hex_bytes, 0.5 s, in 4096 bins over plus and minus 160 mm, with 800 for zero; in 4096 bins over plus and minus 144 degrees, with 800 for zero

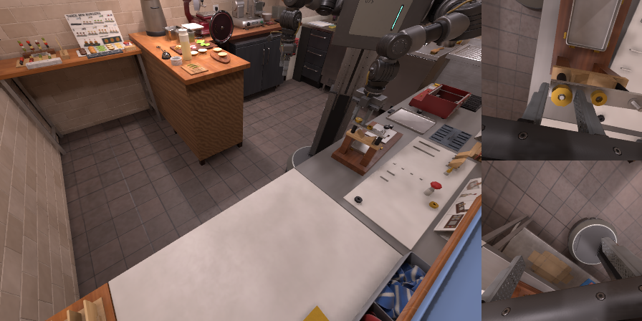R 219 394 1056, 0 100 0, 2 0 100, 110. L 519 492 745, 0 100 0, 60 0 -80, 37. Base. Camera 1580, 0 71 70, 100 0 0

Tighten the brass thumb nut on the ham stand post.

8008008008008008000007F980180C7FD8017F1FFF800800800
